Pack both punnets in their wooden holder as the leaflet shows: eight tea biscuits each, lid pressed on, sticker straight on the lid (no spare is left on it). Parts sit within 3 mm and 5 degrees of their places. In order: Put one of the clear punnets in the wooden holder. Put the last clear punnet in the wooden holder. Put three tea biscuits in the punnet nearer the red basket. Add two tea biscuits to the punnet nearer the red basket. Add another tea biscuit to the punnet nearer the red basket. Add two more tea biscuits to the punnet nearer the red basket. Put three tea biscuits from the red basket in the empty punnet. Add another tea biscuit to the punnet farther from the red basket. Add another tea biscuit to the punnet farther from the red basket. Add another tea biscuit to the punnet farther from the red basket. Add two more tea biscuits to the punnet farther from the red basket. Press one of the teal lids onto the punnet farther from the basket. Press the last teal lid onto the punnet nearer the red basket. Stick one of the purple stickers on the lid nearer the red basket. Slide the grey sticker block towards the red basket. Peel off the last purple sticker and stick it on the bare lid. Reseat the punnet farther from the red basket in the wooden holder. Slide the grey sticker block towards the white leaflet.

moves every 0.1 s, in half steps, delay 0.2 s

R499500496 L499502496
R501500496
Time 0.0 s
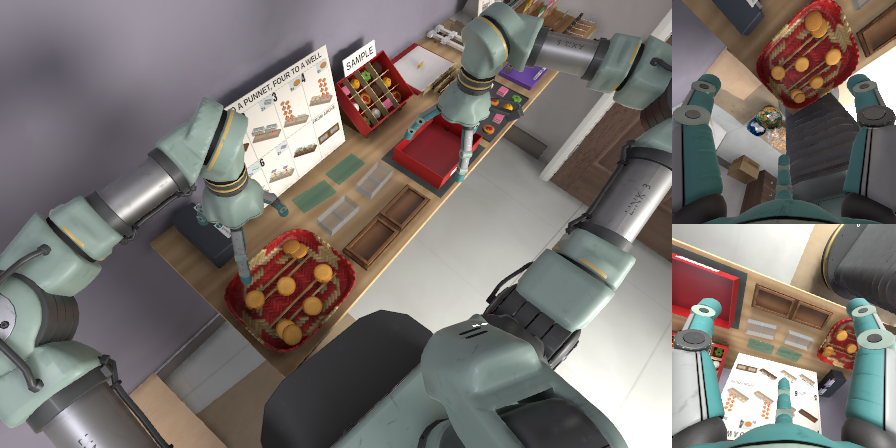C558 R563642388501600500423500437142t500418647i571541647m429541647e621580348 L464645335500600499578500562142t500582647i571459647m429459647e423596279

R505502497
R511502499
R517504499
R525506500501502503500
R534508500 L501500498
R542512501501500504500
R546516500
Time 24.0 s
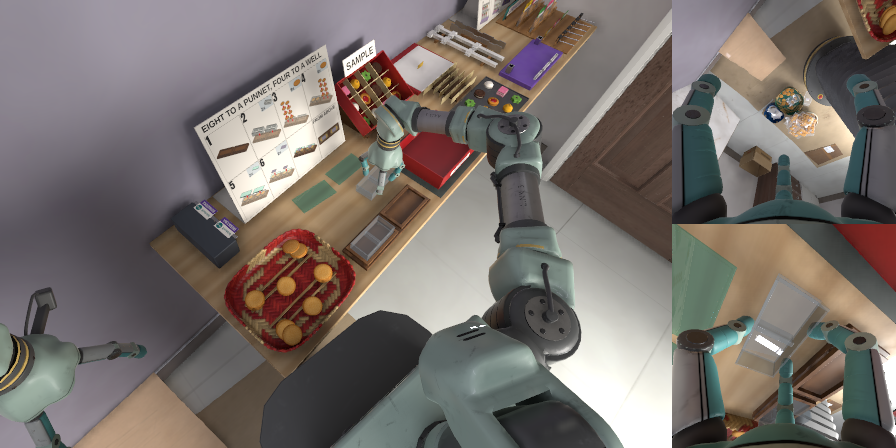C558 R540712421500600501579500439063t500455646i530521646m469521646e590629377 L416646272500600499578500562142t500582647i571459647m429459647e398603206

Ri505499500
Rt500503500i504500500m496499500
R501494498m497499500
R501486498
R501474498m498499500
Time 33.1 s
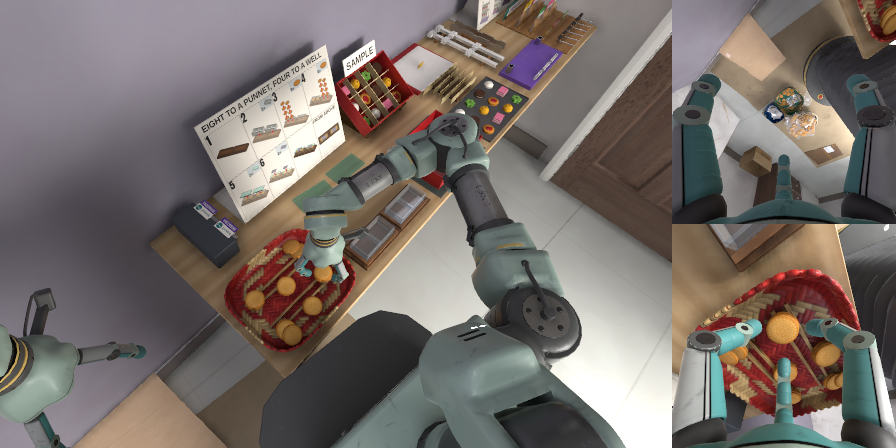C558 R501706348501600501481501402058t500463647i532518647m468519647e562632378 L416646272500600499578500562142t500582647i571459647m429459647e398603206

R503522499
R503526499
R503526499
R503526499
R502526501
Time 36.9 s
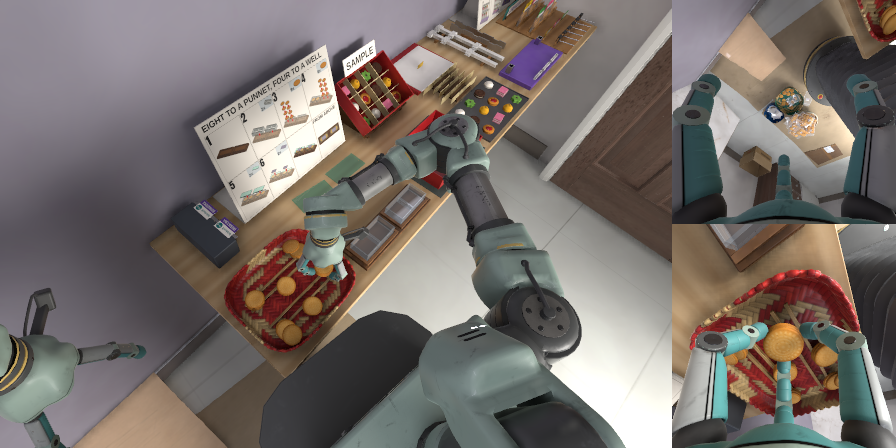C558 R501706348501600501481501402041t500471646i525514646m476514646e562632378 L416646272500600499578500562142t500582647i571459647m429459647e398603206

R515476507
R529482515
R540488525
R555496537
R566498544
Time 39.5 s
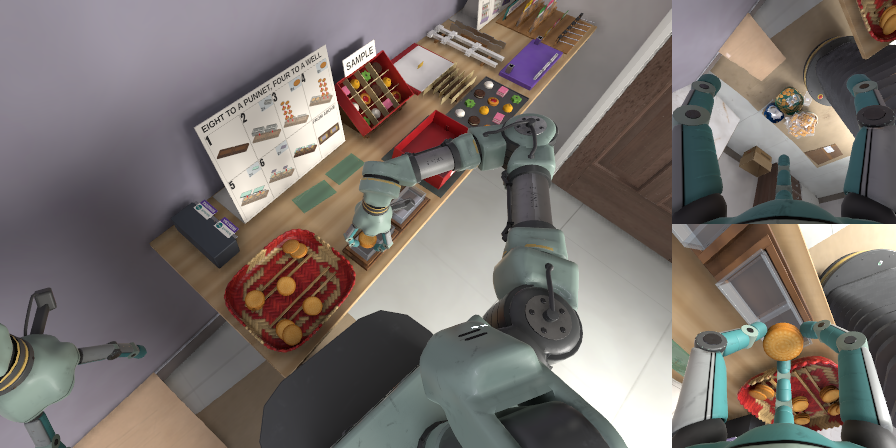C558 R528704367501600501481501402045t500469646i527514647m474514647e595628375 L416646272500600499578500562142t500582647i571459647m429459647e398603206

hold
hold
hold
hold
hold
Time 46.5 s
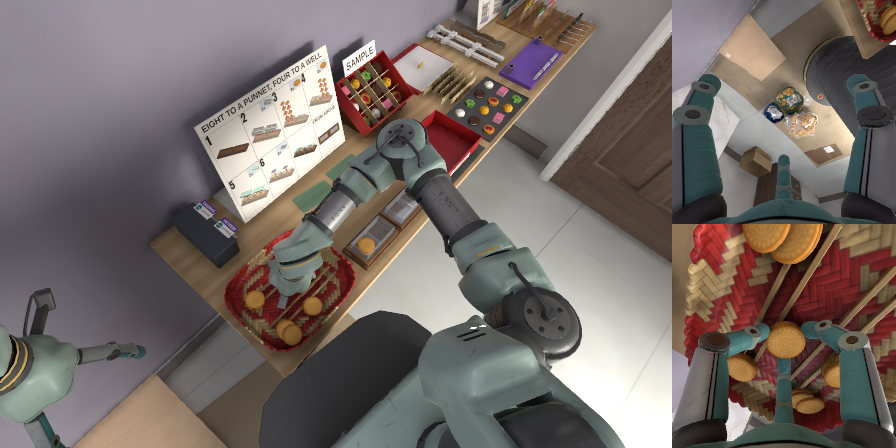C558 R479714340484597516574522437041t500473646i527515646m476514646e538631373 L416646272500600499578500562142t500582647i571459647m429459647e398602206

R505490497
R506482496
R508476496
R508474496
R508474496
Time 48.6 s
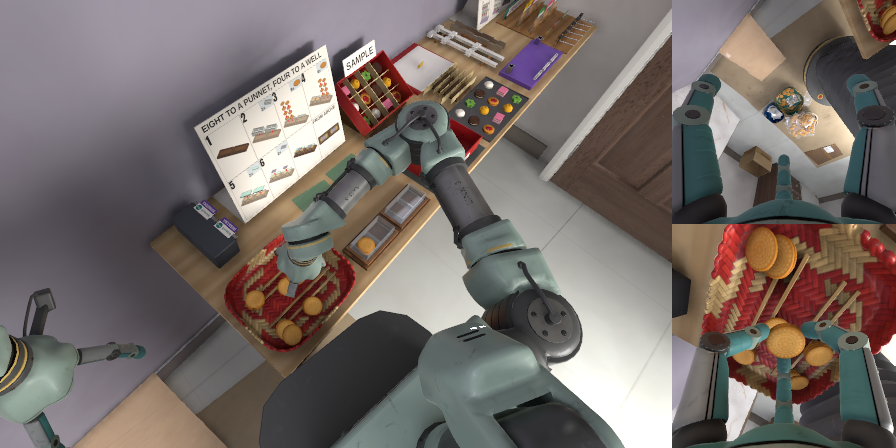C558 R487702343487598513575519436041t500473646i527515646m476514646e548622376 L416646272500600499578500562142t500582647i571459647m429459647e398602206

R578502552494500494500e592486513
R580502553494500494500e594486509
R580500553494500494500
R580500553496500494500
R580500553496500494500
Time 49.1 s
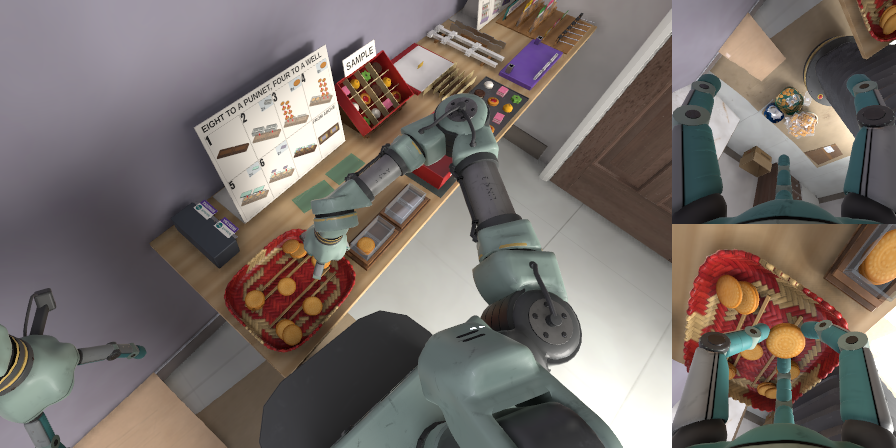C558 R500702353491599510575514436041t500473646i527515646m476514646e562621378 L416646272500600499578500562142t500582647i571459647m429459647e398603206

R580500553496500494500
R577500554494502494500
R578502552494502494500
R576502552494500494500
R576502552496500494500
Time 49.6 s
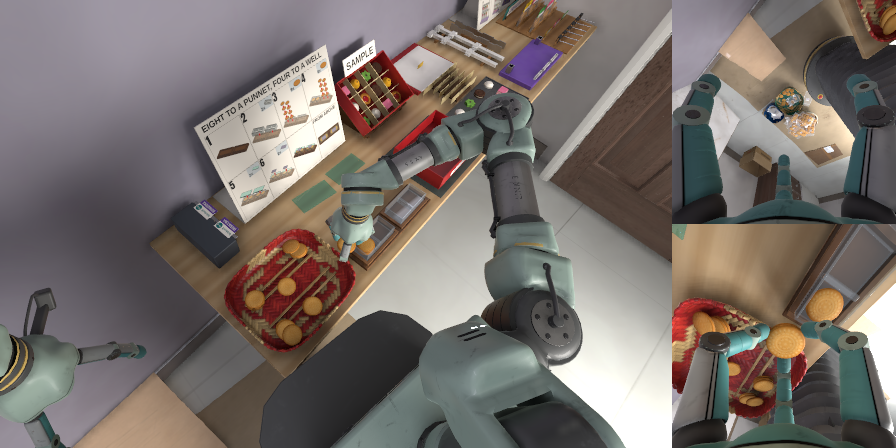C558 R517701364495600505575507435041t500473646i527515646m476514646e584619378 L416646272500600499578500562142t500582647i571459647m429459647e398603206

R576502552496500494500
R572502550496500494500
R564504544496500494500
R554504536496500494500e535492488
R540508525
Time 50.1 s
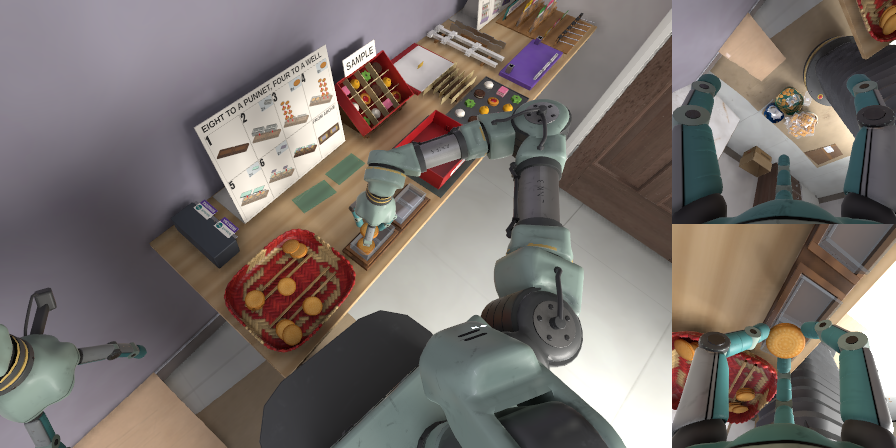C558 R531701374498600502576502435041t500473646i527515646m476514646e598620374 L416646272500600499578500562142t500582647i571459647m429459647e398603206

R528514517
R518518508
R510518503
R504514501
hold
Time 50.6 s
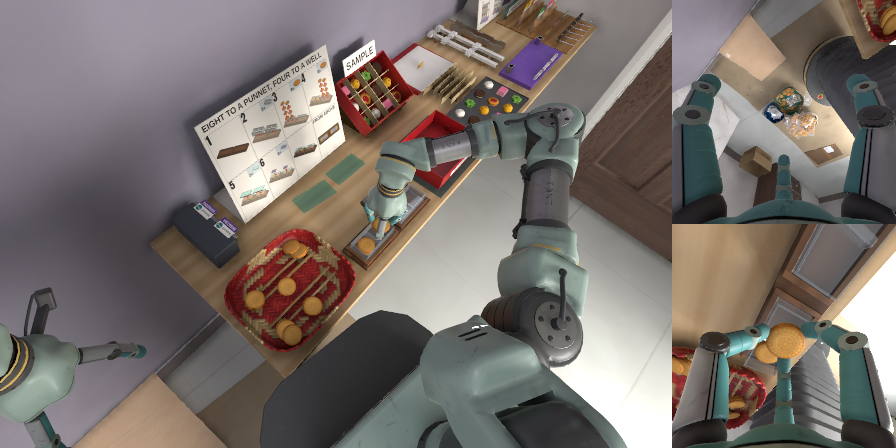C558 R537704378500600500576500435041t500473646i527515646m476514646e602620373 L416646272500600499578500562142t500582647i571459647m429459647e398603206

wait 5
R501500496
hold
hold
hold
hold
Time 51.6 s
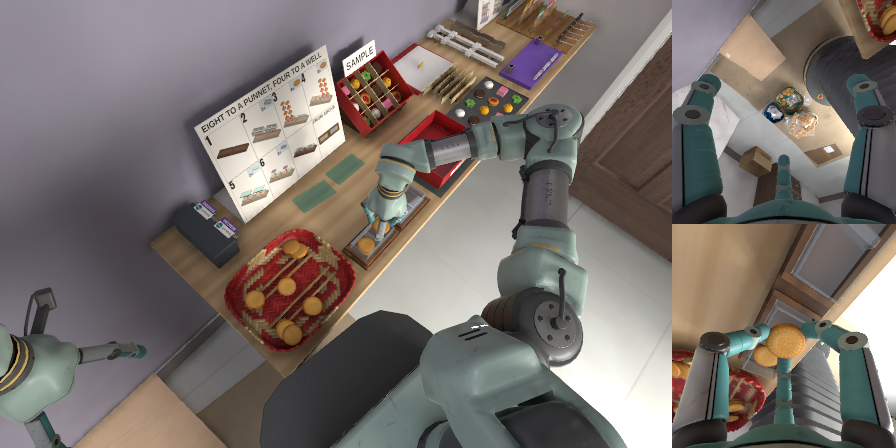C558 R537704378500600501576500435041t500473646i527515646m476514646e602620373 L416646272500600499578500562142t500582647i571459647m429459647e398603206

R501502498502500501500
R501500498503500503500
R501500498505500504500
R503500499509500505500
R503500499509500505500
R503500499509500505500
R503500499509500505500
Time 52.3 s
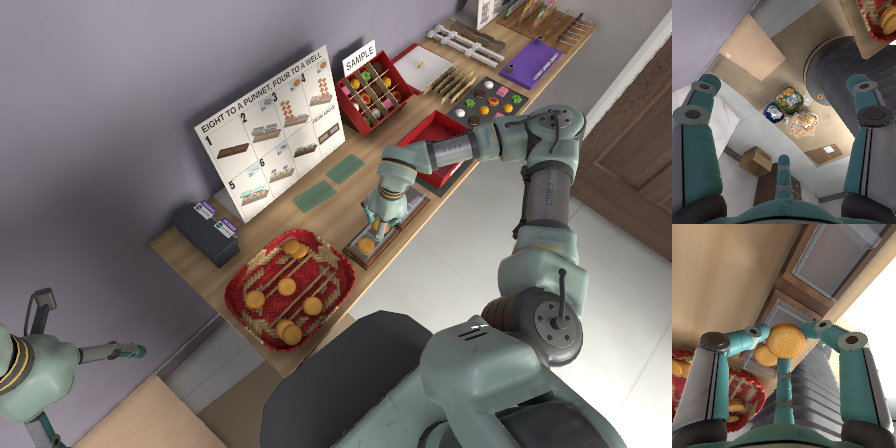C558 R537704378499600503576503435041t500473646i527515646m476514646e603620373 L416646272500600499578500562142t500582647i571459647m429459647e398603206

hold
R503500499506500502500
hold
R503502499
hold
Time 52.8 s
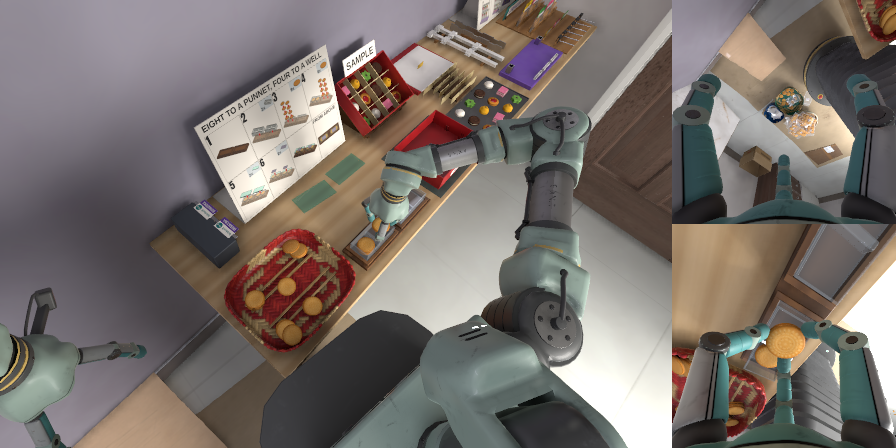C558 R537704378496600509576509435041t500473646i527515646m476514646e605621372 L416646272500600499578500562142t500582647i571459647m429459647e398603206

hold
Rt500504499i495497499m505497499
Rt500501500i498499500m502499500
Rt500499500i501500500m499500500
Rt500498500i502501500m498501500
Rt500497500i503502500m497502500
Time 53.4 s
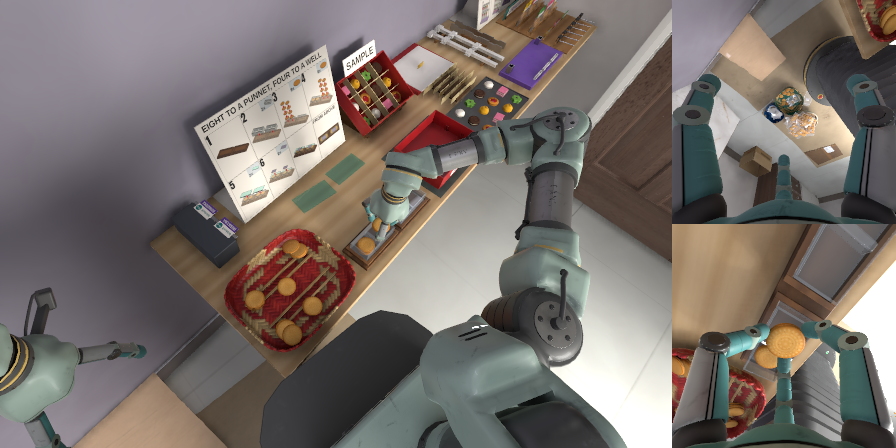C558 R537704378496600509576509435042t500472647i527515647m475514647e605621372 L416646272500600499578500562142t500582647i571459647m429459647e398603206

Rt500496500i504502500m496502500
Rt500492500i505503500m494504500
Ri503502500
Rt500495500
Rm498501500
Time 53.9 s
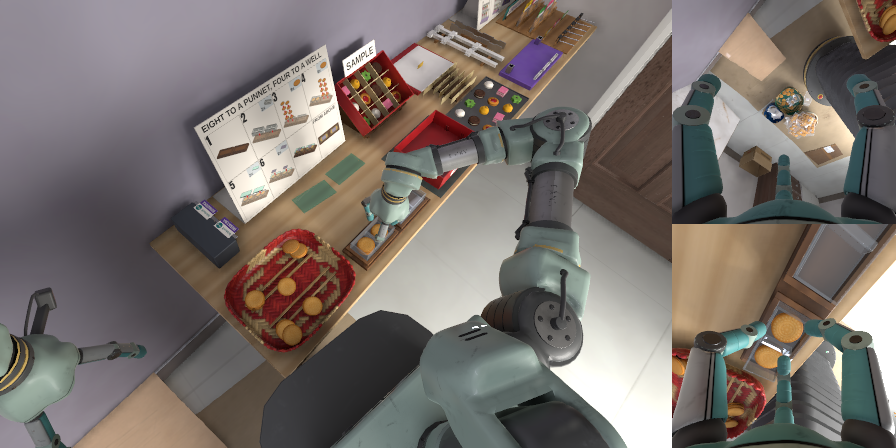C558 R537704378496600509576509435055t500465647i532518647m470517647e605621372 L416646272500600499578500562142t500582647i571459647m429459647e398603206

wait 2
R501494498
R499486497
R492476491
R483472486
R466478474499500502500
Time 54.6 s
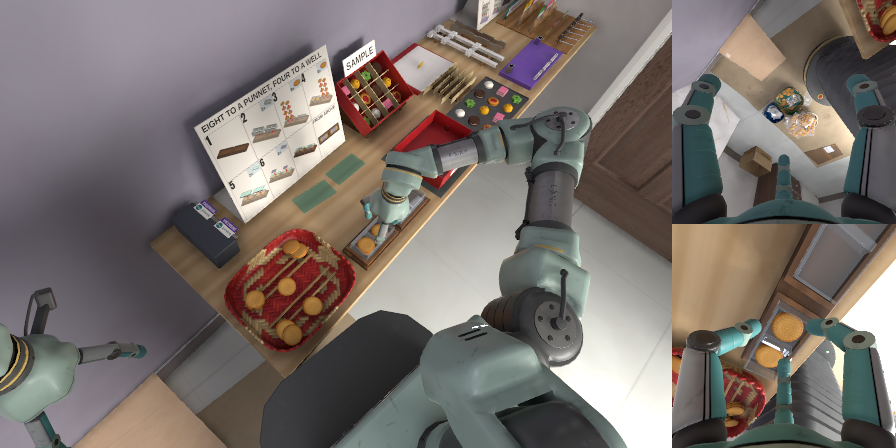C558 R537703378496600509576509435059t500462647i533519647m467519647e605620372 L416646272500600499578500562142t500582647i571459647m429459647e398603206

R449486463501500503500
R430496448501500503500
R415500437501500504500e404492526
R405502430501500504500
R400502426501500504500
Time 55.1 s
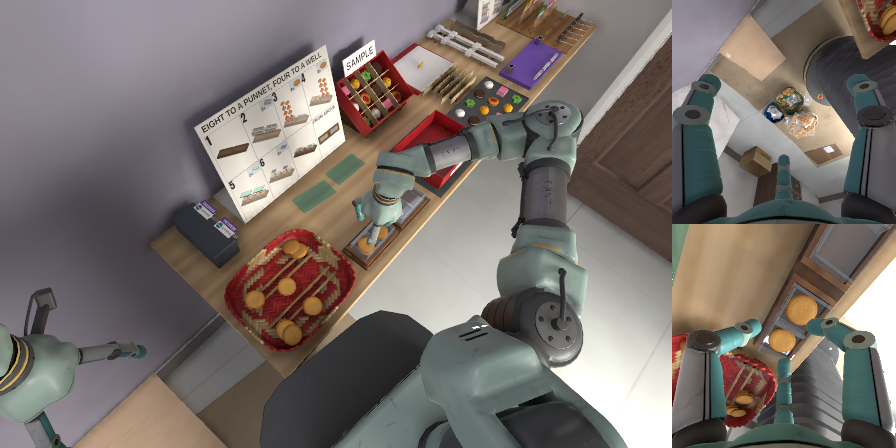C558 R528699372495599510575510435059t500462647i533519647m467519647e595618375 L416646272500600499578500562142t500582647i571459647m429459647e398603206

R399500423501500504500
R399500423501500504500
R399502423501498504500
R399502423501498504500
R400502426501500504500
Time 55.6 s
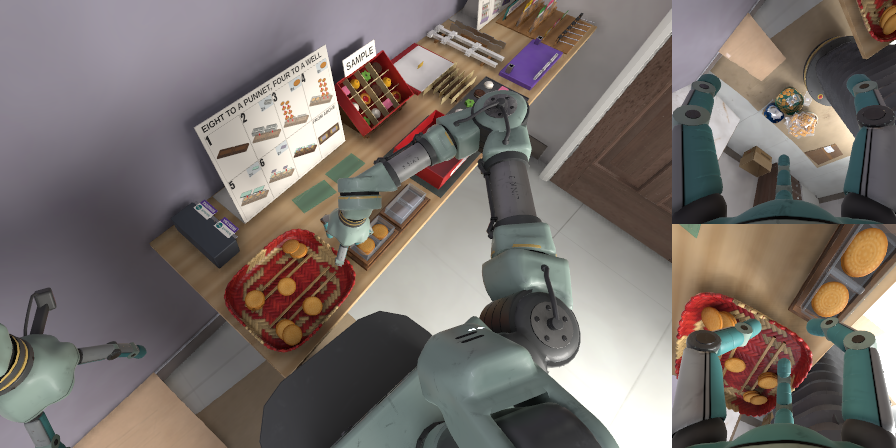C558 R508699358493599510575512435060t500462647i533519647m467519647e570619379 L416646272500600499578500562142t500582647i571459647m429459647e399603206

R404502427501500504500e375504483
R412502434501500504500
R424504442501500504500
R439512455501500504500
R453520468
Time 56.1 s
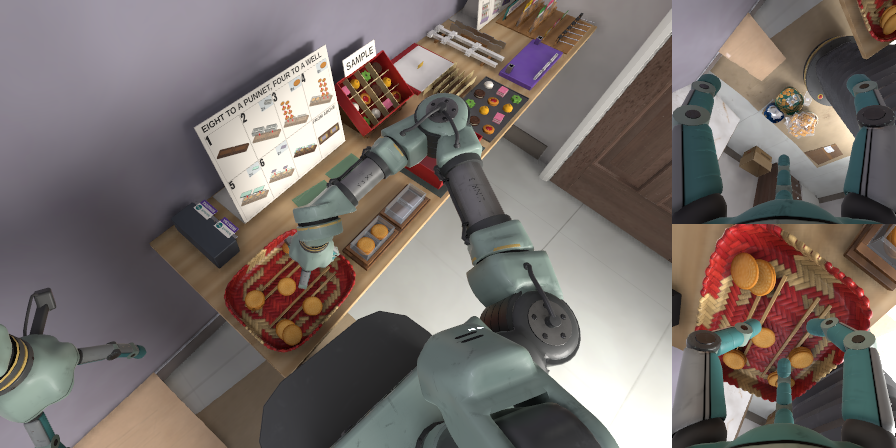C558 R488699344490599511575515436060t500462647i533519647m467519647e547620376 L415646272500600499578500562142t500582647i571459647m429459647e398603206

R470532482
R482540492
R492540498
R496532501
R500520500
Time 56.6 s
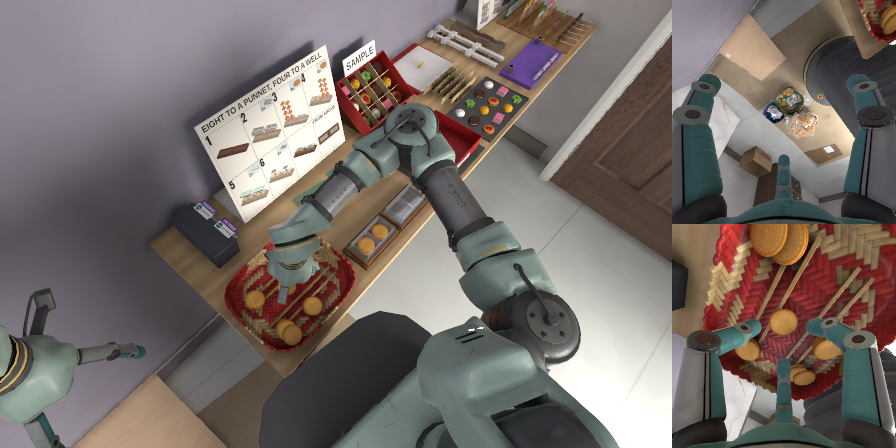C558 R480703339489599511575516436060t500462647i533519647m467519647e539624374 L416646272500600499578500562142t500582647i571459647m429459647e398603206

R502510501
hold
hold
hold
hold
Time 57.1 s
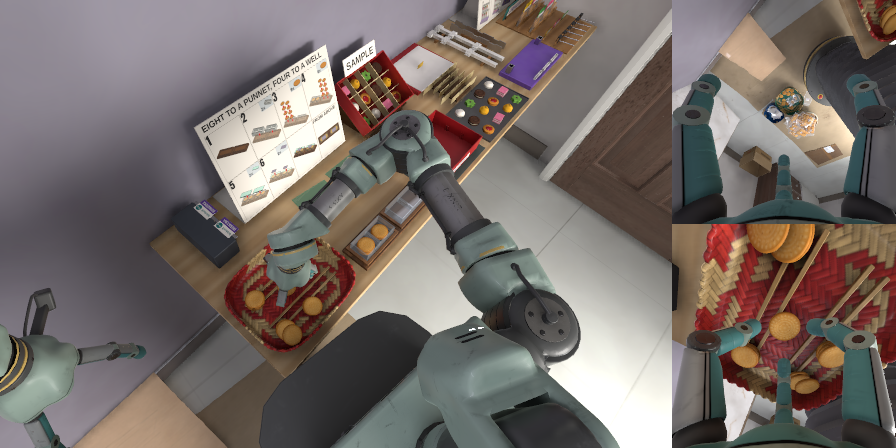C558 R480707339489599511575516436060t500462647i533519647m467519647e538627373 L416646272500600499578500562142t500582647i571459647m429459647e398603206

hold
R504502501
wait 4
R502506501
R502512501
R502520501
R502524501
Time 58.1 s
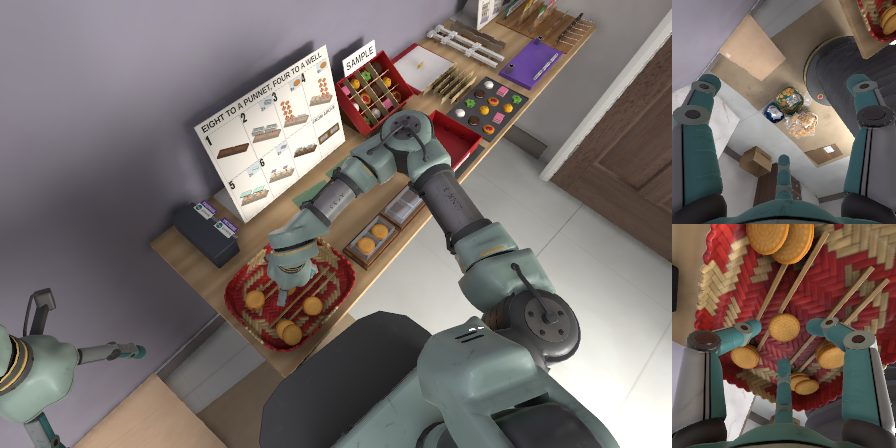C558 R480708339489599511575516436060t500462647i533519647m467519647e539627373 L416646272500600499578500562142t500582647i571459647m429459647e398603206

R501526503
R501526503
R499524502
R500522500
hold
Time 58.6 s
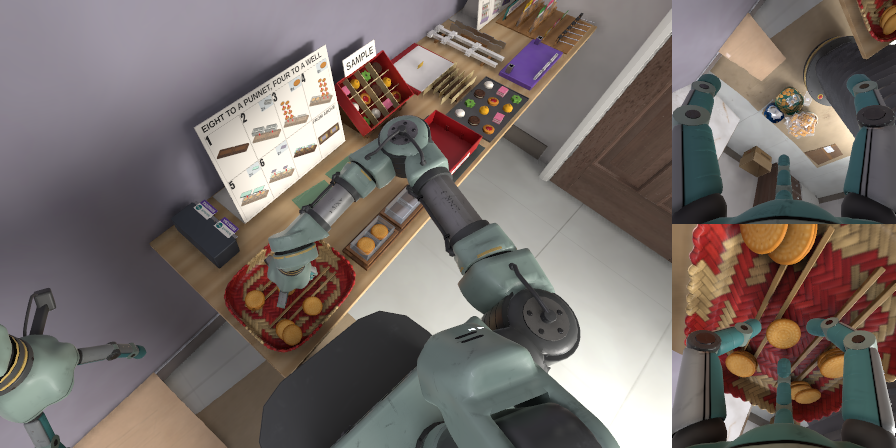C558 R479712340489599511575516436060t500462647i533519647m467519647e538630373 L416646272500600499578500562142t500582647i571459647m429459647e398603206

R502508501
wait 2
Rt500505500i495497500m504497500
hold
Rt500505500
Rt500505500i495497500m504498500
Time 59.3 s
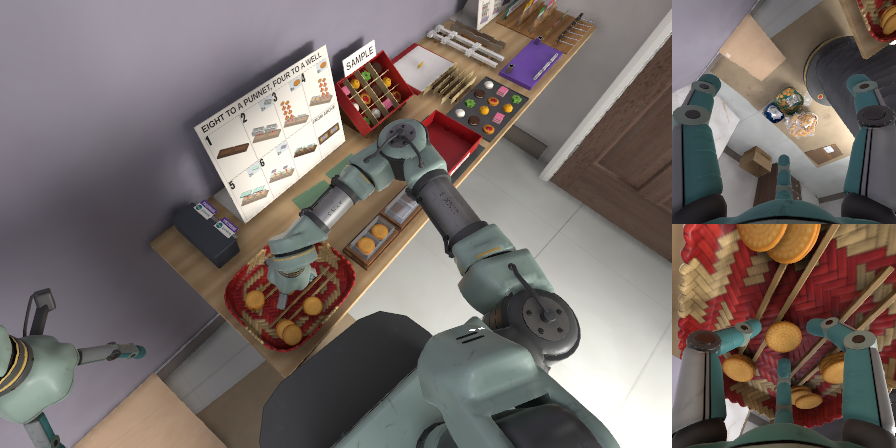C558 R479714340489599511575516436056t500464647i531518647m468518647e538631373 L416646272500600499578500562142t500582647i571459647m429459647e398603206

Rt500505500i495498500m504498500
Ri496498500m504498500
Rt500502499i497498499m503499499
Rt500505498i493496497m507497498
Rt500506498i492496497
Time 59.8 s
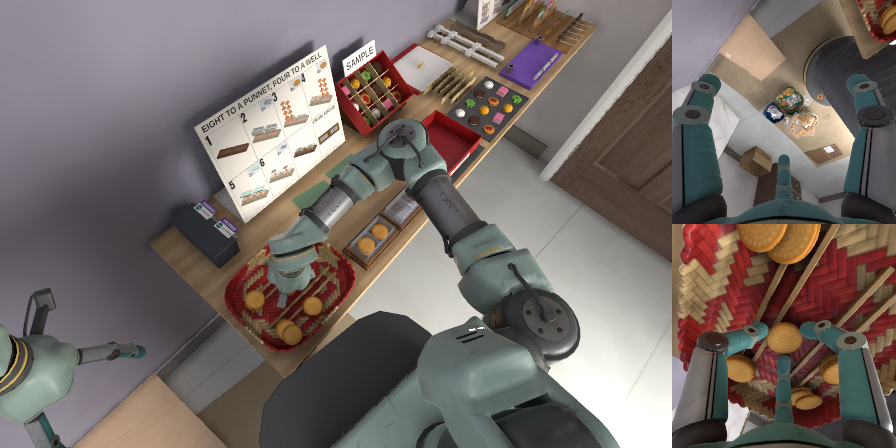C558 R479714340489599511575516436043t500471647i525515647m473515646e538631373 L416646272500600499578500562142t500582647i571459647m429459647e398603206

Ri493496498
Rm505497499
hold
Ri495496498
Rm505497498
hold
R503500499
R504494499
R505488497
R505482497t500504499i495497499m504498499
R505476497t500501500i497499500
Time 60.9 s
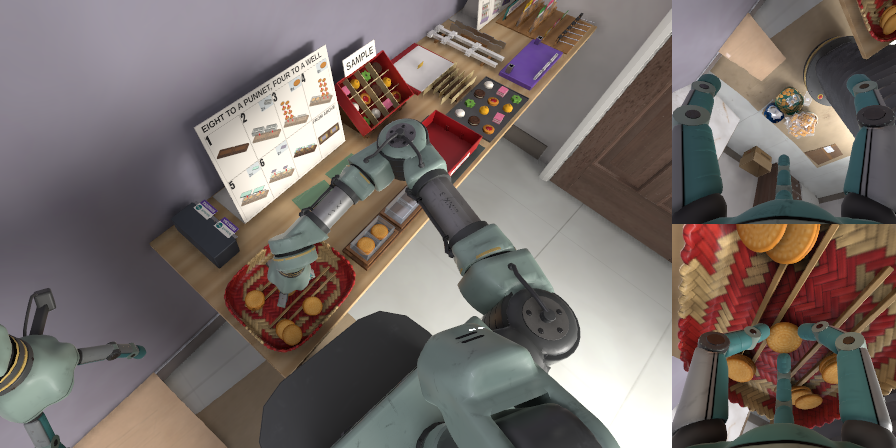C558 R479714340489599511575516436037t500473646i522513645m477513645e538631373 L416646272500600499578500562142t500582647i571459647m429459647e398603206

R505474497t500495502i505504502m496503502
R508474496i506504502
R506478496m496502502
R505482497m498501501
hold
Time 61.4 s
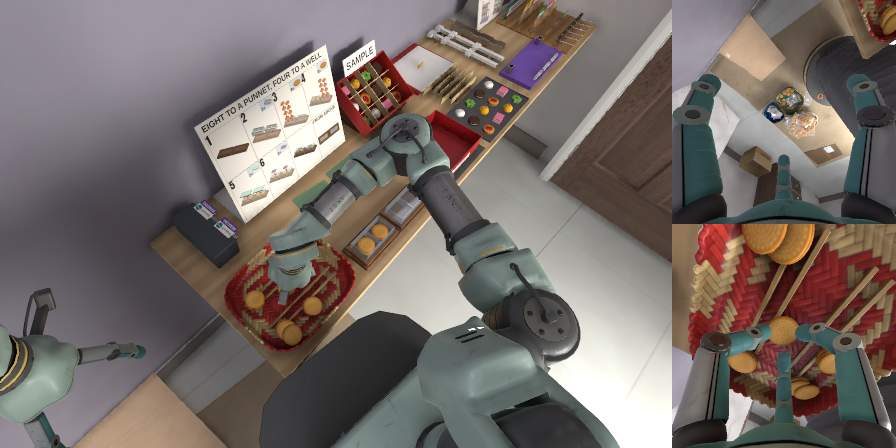C558 R480709339489599511575516436036t500473646i522513646m478513646e539628373 L416646272500600499578500562142t500582647i571459647m429459647e398603206

hold
hold
hold
Rt500492500i507504500m493504500
hold
hold
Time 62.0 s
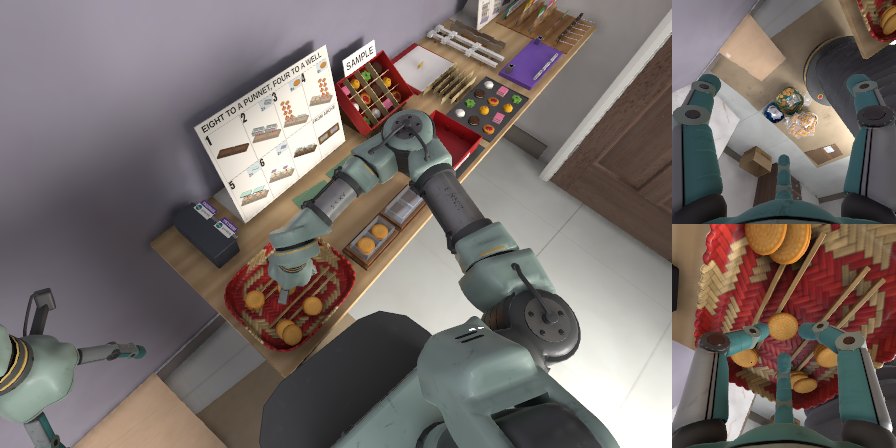C558 R480707339489599511575516436040t500472647i524514646m476514647e539626374 L416646272500600499578500562142t500582647i571459647m429459647e398603206

hold
hold
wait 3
R502508501
R500514500
R499522502
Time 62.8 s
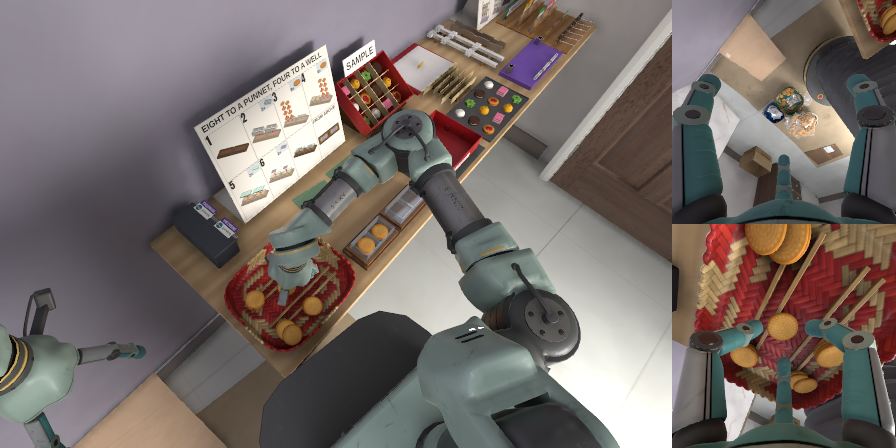C558 R480707339489599511575516436056t500464647i531518646m469518647e539627374 L416646272500600499578500562142t500582647i571459647m429459647e398603206

R497524501
R499526502
R499526502
R500526500
R500524500
